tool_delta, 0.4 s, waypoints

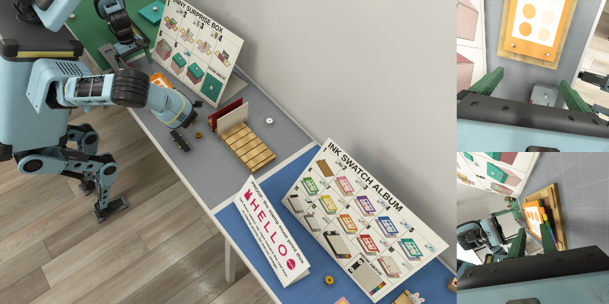R -242 1110 972, -44 39 81, 19 92 -35, 28. L -380 1104 1123, 16 97 -20, -79 0 -61, 110. Base. Camera 1168, 0 84 54, 100 0 0

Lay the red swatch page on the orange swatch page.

R499499498500500500490 L500501500500500501500
